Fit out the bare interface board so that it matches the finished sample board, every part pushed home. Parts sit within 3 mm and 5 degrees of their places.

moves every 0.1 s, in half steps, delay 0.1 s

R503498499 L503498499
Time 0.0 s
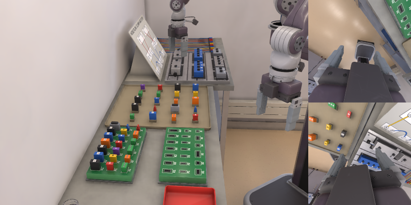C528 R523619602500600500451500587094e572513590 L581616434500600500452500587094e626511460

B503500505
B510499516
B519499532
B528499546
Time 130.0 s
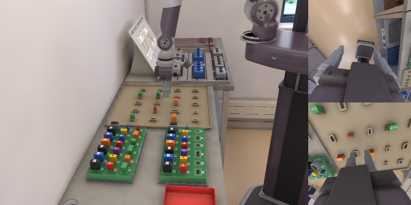C528 R506642539500600499512501599029e530519538 L604616383500600500419500559094e635514427

R474506607
R479514591
R484522570
R489522539
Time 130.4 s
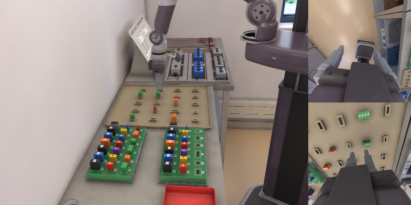C528 R499645562500600499512501599029e528525555 L604615384500600500419500559094e635514427

R497518516
R500510504
hold
hold
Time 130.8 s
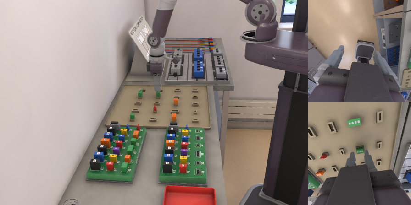C528 R498648565500600500512500599029e528528556 L604616383500600500419500559094e635514427

R504498502500500500510
hold
hold
R503514499
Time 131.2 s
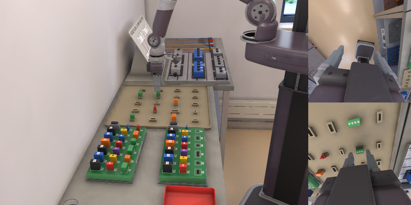C528 R498648566500600500512500599039e527528556 L604616383500600500419500559094e635514427

R503532499
R503536499
R502530501
R504516500
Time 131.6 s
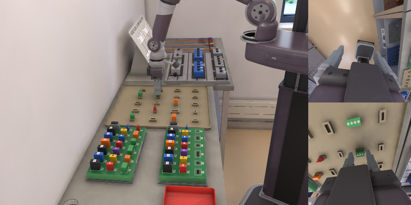C528 R498655565500600500512500599039e525535557 L604616383500600500419500559094e635514427

R504504500
hold
hold
R502496501499500502461
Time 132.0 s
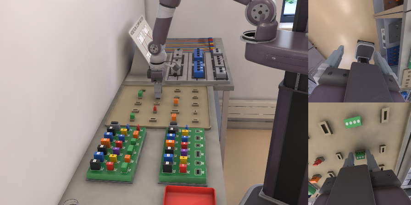C528 R498656565500600500512500599039e525535557 L604616383500600500419500559094e635514427

hold
R502498501500500500500
hold
hold
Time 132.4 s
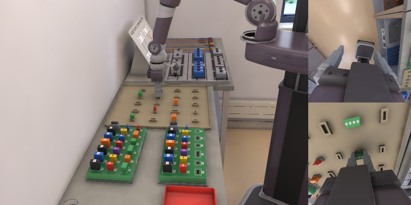C528 R498656566500600500512500599024e525535557 L604616384500600500419500559094e635514427

R503482499
R503462499
R503440493
R506424481
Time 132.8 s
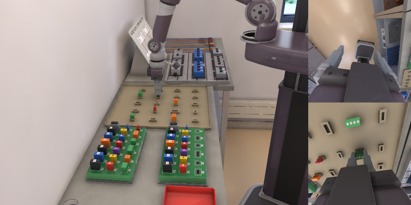C528 R498653565500600500512500599024e526532556 L604616384500600500419500559094e635514427

R511434450
R515456417
R520480397
R524494392
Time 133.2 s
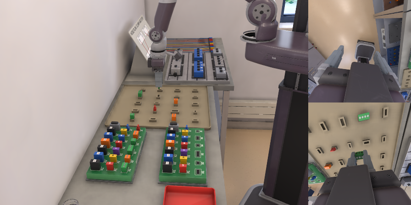C528 R500640555499600500512500599024e530519548 L605616383500600500419500559094e635514427

R526498393
R525498395
R525498397
R523498396
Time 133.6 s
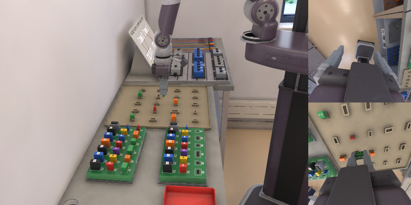C528 R505639532500600501512499599024e531517532 L604616383500600500419500559094e635514427

R522498392
R524498388
R523498390
R523500390
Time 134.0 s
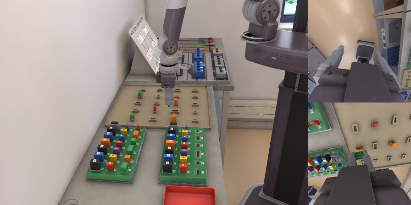C528 R510639506500600501512499599024e535516512 L604616383500600500419500559094e635514427

R523502390
R524502388
R525500391
R526498393
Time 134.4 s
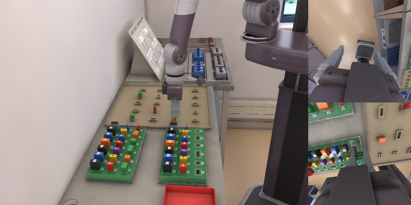C528 R514639486500600501512499599024e539518500 L604616383500600500419500559094e635514427

R526498393
R524500392
R526502393
R529502392
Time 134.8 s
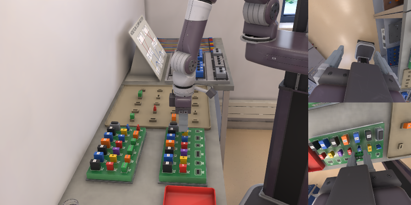C528 R519639462500600501512499599024e545522487 L605616383500600500419500559094e635514427

R526500393
R522500392
R518512401
R515526417
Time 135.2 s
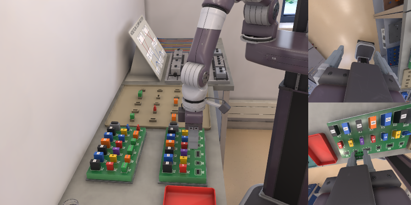C528 R525640436500600501512499599024e553532473 L605616383500600500419500559094e635513427

R509534445
R503536475
R502528495
R501516503
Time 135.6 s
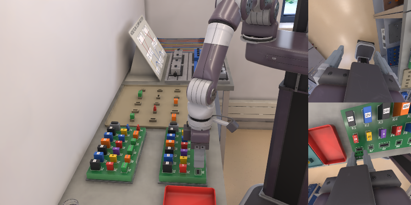C528 R527646426500600501512499599024e554540469 L605616383500600500419500559094e636513427

R501506503
hold
hold
hold
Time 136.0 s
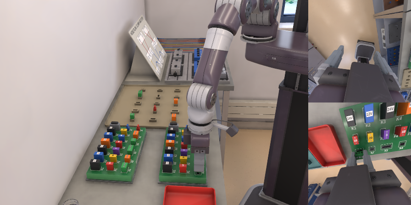C528 R527649426500600500512500599024e554542468 L605616383500600500419500559094e635513427

R501498503
hold
R500498504
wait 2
R500500500
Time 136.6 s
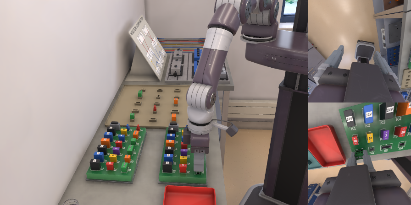C528 R527649427500600500512500599024e554542469 L605616383500600500419500559094e635513427

R500506500
R499512502
R501518503
R500522504
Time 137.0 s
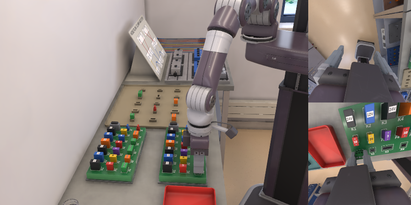C528 R527651426500600500512500599024e553544468 L605616383500600500419500559094e635513427

R500524504
R498522504
R498516504
R498510504
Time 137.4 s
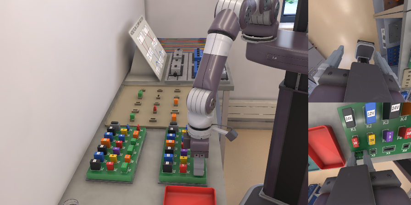C528 R527652426500600499512501599024e553546468 L605615384500600500419500559094e635514427

R498504504
R498502504
hold
hold
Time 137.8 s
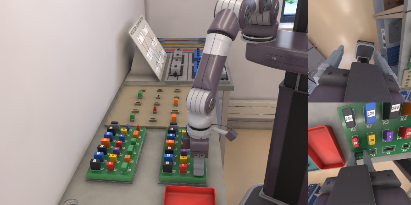C528 R527652426500600500512500599024e553545468 L605616383500600500419500559094e635514427

hold
R499498502500500500500
hold
hold
hold
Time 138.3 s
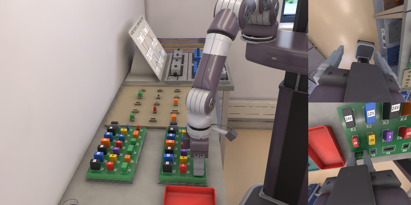C528 R527652426500600500512500599024e553545468 L605616383500600500419500559094e635514427

R501498503
hold
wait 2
R501498503500500500514
R501498503500500500511
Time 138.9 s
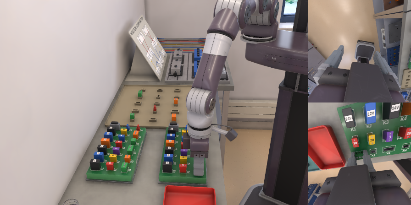C528 R527652426500600499512501599029e553545468 L605616383500600500419500559094e635513427

hold
R501486503
R501466503
R499454522502500501500
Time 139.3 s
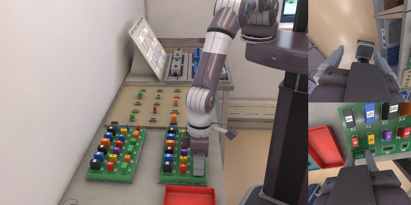C528 R527649427500600499512501599035e553542469 L605616383500600500419500559094e635513427

R499452552
R497462580
R494480600
R492494610
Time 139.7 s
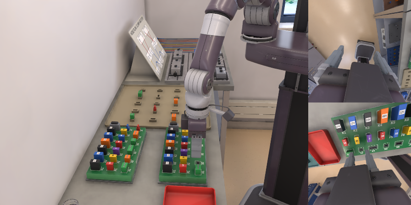C528 R526642439499600500512500599035e552532473 L605616383500600500419500559094e635513427

R492498610
R493498609
R496498612
R498500611
